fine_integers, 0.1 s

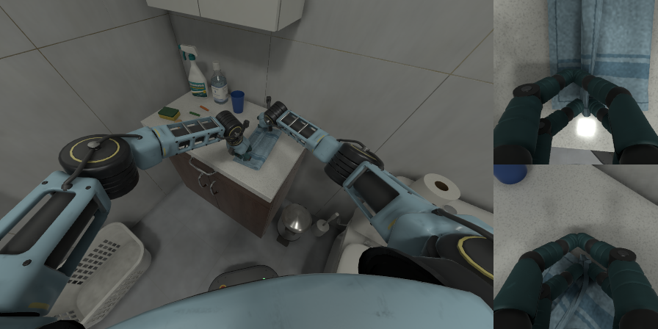R 749 -224 902, 69 -5 -73, -8 -100 -1, 0, tips 19 -3 132, 19 6 133, -19 19 129, -19 2 129. L 576 -83 898, 27 -22 -94, -64 -77 0, 0, tips 19 2 132, 19 -7 133, -19 3 128, -19 20 130. Camera 128 -15 1431, 58 -11 -80, -19 -98 0
74884,-22401,90225,28966,-1153,11524,0,1856,-281,13164,1857,643,13329,-1857,1884,12928,-1857,164,12901,57647,-8304,89800,28028,-10144,5034,0,1856,201,13165,1857,-731,13273,-1857,342,12816,-1857,2025,12954

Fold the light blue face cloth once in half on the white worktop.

75037,-22441,90100,28927,-1060,11623,0,1856,2105,11674,1857,-3126,10635,-1857,-969,11548,-1857,2716,10975,57567,-8083,89653,28044,-10194,4995,0,1856,-2093,11671,1857,2751,10803,-1857,2751,10976,-1857,-844,11595
